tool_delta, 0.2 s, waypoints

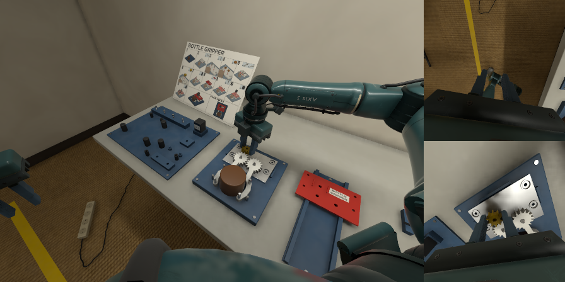R 122 396 405, 0 100 0, 58 0 -82, 32. L -408 340 173, 0 100 0, 78 0 63, 32. Base. Head -18 42. Camera 1277, 0 67 74, 100 0 0

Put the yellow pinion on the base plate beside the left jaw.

R500500508500500499468 L499500501500500501500 B500500500 E500500
